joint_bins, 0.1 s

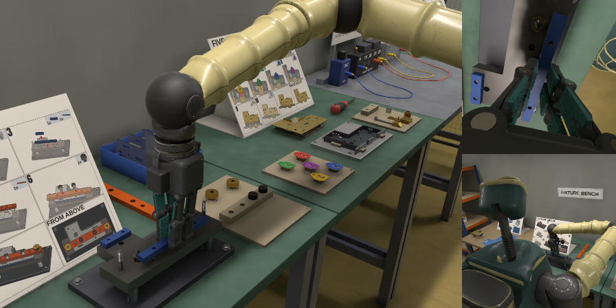R joints 98 16 76 103 95 78 0, 645 135 104, -1 -1 -100, -100 7 1, 15. Torso joints 630. Camera 186 718 594, 47 -77 -42, -84 -54 5

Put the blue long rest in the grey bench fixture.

128 128 127 130 126 126 129 1 128
